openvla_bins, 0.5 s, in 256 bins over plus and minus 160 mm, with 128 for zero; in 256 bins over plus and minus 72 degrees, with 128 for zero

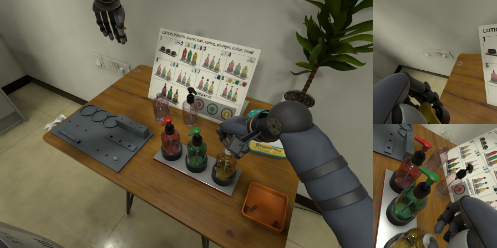R 118 70 564, 1 69 72, -51 -62 60, 5, tips 17 33 106, 18 62 107, 7 43 73, -10 42 64, -22 40 58. L -203 -272 641, 1 69 72, 38 66 -64, 21, tips 16 -28 124, 22 -64 125, 5 -63 125, -13 -59 122, -28 -60 109. Base. Camera 604, -1 -69 -72

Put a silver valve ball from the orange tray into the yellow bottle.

120 120 120 128 128 128 14 128 128 128 128 128 128 128 128 129 128 127 130 128 127 129 128 128 128 128 128 128 15 128 128 128 128 128 128 128 128 128 128 128 128 128 128 128 128 128 128
